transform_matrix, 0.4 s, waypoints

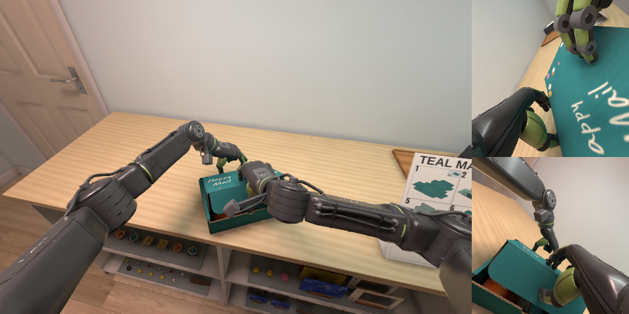R 495 -33 993, 35 11 -93, 89 28 36, 46, tips 15 16 124, 24 77 125, 6 77 125, -10 40 62, -22 40 57. L 637 12 912, 3 -8 -100, -35 93 -9, 51, tips 15 -14 124, 23 -79 125, 6 -79 125, -10 -40 66, -22 -39 60. Base. Head 0 41. Camera 108 -1 1448, 75 0 -66, 0 -100 0
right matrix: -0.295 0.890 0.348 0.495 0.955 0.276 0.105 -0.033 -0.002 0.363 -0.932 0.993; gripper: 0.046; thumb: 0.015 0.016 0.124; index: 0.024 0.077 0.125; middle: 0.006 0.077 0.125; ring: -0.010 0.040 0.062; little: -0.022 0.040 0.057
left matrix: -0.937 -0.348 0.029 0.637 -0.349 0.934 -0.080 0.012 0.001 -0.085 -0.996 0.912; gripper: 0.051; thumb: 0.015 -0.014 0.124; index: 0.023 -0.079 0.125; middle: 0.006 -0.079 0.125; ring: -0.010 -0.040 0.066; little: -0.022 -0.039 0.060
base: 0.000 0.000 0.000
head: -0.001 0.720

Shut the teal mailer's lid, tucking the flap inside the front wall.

right matrix: -0.295 0.829 0.475 0.497 0.956 0.258 0.142 -0.033 -0.005 0.495 -0.869 0.983; gripper: 0.040; thumb: 0.015 0.020 0.124; index: 0.024 0.076 0.125; ring: -0.010 0.041 0.062; little: -0.021 0.040 0.056
left matrix: -0.939 -0.343 0.028 0.636 -0.344 0.935 -0.080 0.012 0.001 -0.085 -0.996 0.912; gripper: 0.050; index: 0.024 -0.079 0.125; little: -0.022 -0.039 0.059
head: 0.002 0.720
